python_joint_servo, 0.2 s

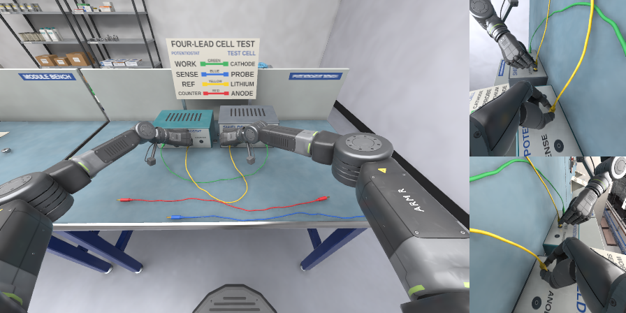R joints 90 12 -105 58 101 -20 -63, 694 26 53, 69 0 -73, 1 100 0, 0, tips 16 35 124, 16 56 125, 7 45 63, -10 43 55, -22 42 50. L joints 76 40 -77 64 110 -38 -99, 691 225 53, 69 2 -72, -3 100 0, 0, tips 15 -38 125, 16 -58 126, 6 -45 62, -10 -43 56, -22 -42 51. Torso joints 278. Base. Head 0 40. Camera 104 2 522, 73 0 -68, 0 -100 0
right.servo_j([1.567, 0.212, -1.832, 1.007, 1.763, -0.358, -1.107])
right.gripper.move(0.000)
right.move_thumb(0.016, 0.035, 0.124)
right.move_index(0.016, 0.056, 0.125)
right.move_middle(0.007, 0.045, 0.063)
right.move_ring(-0.010, 0.043, 0.055)
right.move_little(-0.022, 0.042, 0.050)
left.servo_j([1.323, 0.707, -1.342, 1.111, 1.921, -0.663, -1.724])
left.gripper.move(0.000)
left.move_thumb(0.015, -0.038, 0.125)
left.move_index(0.016, -0.058, 0.126)
left.move_middle(0.006, -0.045, 0.062)
left.move_ring(-0.010, -0.043, 0.056)
left.move_little(-0.022, -0.042, 0.051)
torso.move(0.278)
base.move(0.000, 0.000, 0.000)
head.move(-0.002, 0.699)

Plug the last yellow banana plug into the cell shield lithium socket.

right.servo_j([1.554, 0.204, -1.811, 0.977, 1.780, -0.371, -1.145])
right.move_thumb(0.019, 0.063, 0.111)
right.move_index(0.021, 0.030, 0.112)
right.move_ring(-0.010, 0.044, 0.055)
right.move_little(-0.021, 0.041, 0.051)
left.servo_j([1.323, 0.695, -1.336, 1.089, 1.926, -0.666, -1.738])
left.move_thumb(0.020, -0.070, 0.110)
left.move_index(0.023, -0.026, 0.109)
left.move_ring(-0.011, -0.044, 0.055)
left.move_little(-0.021, -0.041, 0.051)
